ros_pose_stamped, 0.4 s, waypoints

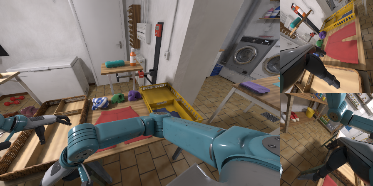R 288 150 212, 0 0 -100, 14 99 0, 96, tips 15 -12 123, 21 106 124, 4 106 125. L 528 227 213, 0 0 -100, -53 85 0, 96, tips 15 12 123, 21 -106 124, 4 -106 125. Base. Head -26 38. Camera 120 -37 657, 71 -35 -62, -44 -90 0
right_pose: {position: {x: 0.2883, y: 0.1500, z: 0.2120}, orientation: {x: -0.070, y: -0.998, z: 0.000, w: 0.000}}
right_gripper: {position: 0.0960}
right_thumb: {thumb_x: 0.0152, thumb_y: -0.0120, thumb_z: 0.1231}
right_index: {index_x: 0.0212, index_y: 0.1057, index_z: 0.1242}
right_middle: {middle_x: 0.0041, middle_y: 0.1062, middle_z: 0.1253}
left_pose: {position: {x: 0.5277, y: 0.2266, z: 0.2127}, orientation: {x: -0.276, y: 0.961, z: -0.002, w: 0.000}}
left_gripper: {position: 0.0960}
left_thumb: {thumb_x: 0.0151, thumb_y: 0.0119, thumb_z: 0.1231}
left_index: {index_x: 0.0212, index_y: -0.1056, index_z: 0.1243}
left_middle: {middle_x: 0.0041, middle_y: -0.1062, middle_z: 0.1253}
base: {forward: 0.0000, left: 0.0000, turn_left: 0.000}
head: {pan: -0.459, tilt: 0.665}

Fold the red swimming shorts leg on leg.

right_pose: {position: {x: 0.2887, y: 0.1497, z: 0.2125}, orientation: {x: -0.070, y: -0.998, z: 0.000, w: 0.001}}
right_thumb: {thumb_x: 0.0150, thumb_y: -0.0119, thumb_z: 0.1231}
right_index: {index_x: 0.0212, index_y: 0.1056, index_z: 0.1243}
right_middle: {middle_x: 0.0040, middle_y: 0.1061, middle_z: 0.1253}
left_pose: {position: {x: 0.5280, y: 0.2259, z: 0.2128}, orientation: {x: -0.276, y: 0.961, z: -0.002, w: 0.000}}
base: {forward: 0.0897, left: 0.0195, turn_left: -0.222}
